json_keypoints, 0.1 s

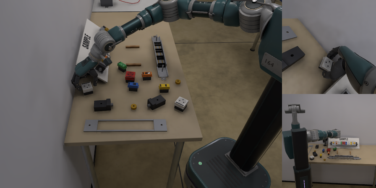R 615 -481 42, 0 0 -100, 99 -13 0, 54, tips 15 13 124, 24 81 125, 6 81 125, -10 40 67, -22 39 60. Base. Camera 790 294 744, -36 -61 -70, -87 49 2
{"arm": {"points": [614.3, -481.4, 161.5, 578.2, -476.1, 41.4, 651.3, -486.0, 41.7], "thumb": [15.0, 12.6, 124.4], "index": [23.6, 81.5, 125.3], "middle": [6.4, 81.4, 125.4], "ring": [-9.8, 40.1, 66.6], "little": [-21.7, 38.9, 60.0]}, "base": [0.0, 0.0, 0.000]}

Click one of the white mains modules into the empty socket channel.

{"arm": {"points": [614.1, -481.5, 156.6, 578.1, -476.4, 36.4, 651.4, -486.3, 36.8], "thumb": [15.2, 12.4, 124.4], "index": [23.6, 81.2, 124.6], "middle": [6.6, 80.7, 125.4], "ring": [-10.2, 40.0, 66.2], "little": [-21.5, 38.9, 60.1]}, "base": [0.1, 0.0, 0.000]}
